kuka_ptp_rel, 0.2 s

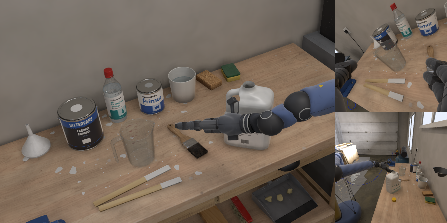R joints 72 104 -84 136 -11 -39 -132, 664 -579 211, 93 -12 -35, -32 -75 -58, 134, tips 0 -79 177, 15 77 178, -15 78 178. Torso joints 669. Camera 279 430 1174, 33 -70 -64, -93 -35 -10

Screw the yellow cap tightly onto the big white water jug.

PTP_REL {A1 0.98, A2 6.54, A3 4.88, A4 1.32, A5 -6.01, A6 8.82, A7 13.81}
GRIP(134.7)
